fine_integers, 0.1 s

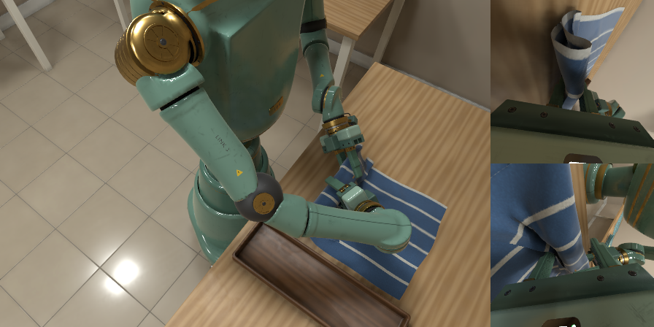R 371 -37 53, -69 42 -58, -64 0 77, 68. L 377 42 45, 74 -42 -53, 58 0 82, 25. Base. Camera 452 -533 878, -33 43 -84, 80 60 0
37070,-3681,5277,16050,-19833,-12335,6760,37722,4187,4529,16914,13393,4496,2481,0,0,0

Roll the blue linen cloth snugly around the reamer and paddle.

37089,-3681,5252,16241,-19935,-12270,6760,37622,4208,4501,16982,13484,4409,2223,3,-5,0
